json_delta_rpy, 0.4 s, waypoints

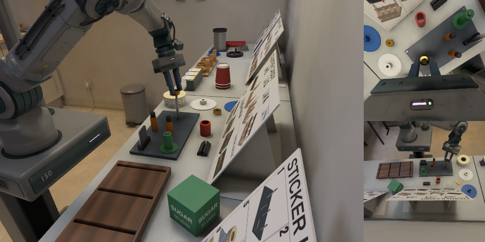R 372 374 897, 25 -12 -96, -43 -90 0, 25. Camera 745 -404 1235, -37 80 -48, 92 38 -6

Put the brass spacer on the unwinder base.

{"arm": {"position": {"x": -1.3, "y": -1.3, "z": -55.0}, "rotation": {"roll": -0.7, "pitch": -1.6, "yaw": 0.1}, "grip": 0.00}}
